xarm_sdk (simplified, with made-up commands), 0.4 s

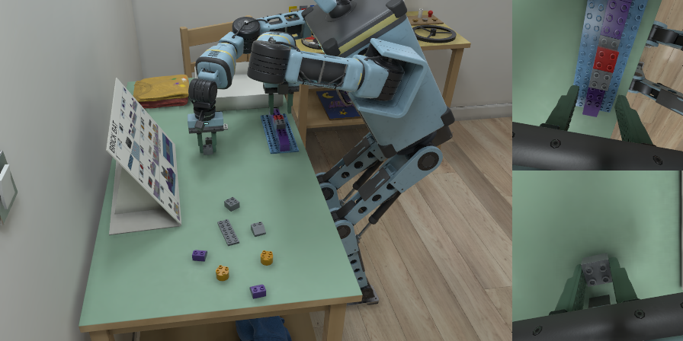R 562 66 20, 0 0 -100, 100 1 0, 31. L 313 13 115, 1 0 -100, -100 -1 -1, 49. Base. Camera 559 1457 893, -9 -81 -57, -99 12 -1
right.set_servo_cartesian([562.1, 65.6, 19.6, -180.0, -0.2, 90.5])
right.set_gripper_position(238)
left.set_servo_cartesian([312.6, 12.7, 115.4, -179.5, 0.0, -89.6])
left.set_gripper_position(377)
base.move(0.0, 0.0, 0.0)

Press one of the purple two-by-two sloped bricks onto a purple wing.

right.set_servo_cartesian([530.9, 49.6, 78.7, -179.9, -0.2, 90.5])
right.set_gripper_position(0)
left.set_servo_cartesian([352.1, 114.6, 110.0, -179.5, -0.1, -88.3])
base.move(0.0, 0.1, 0.0)
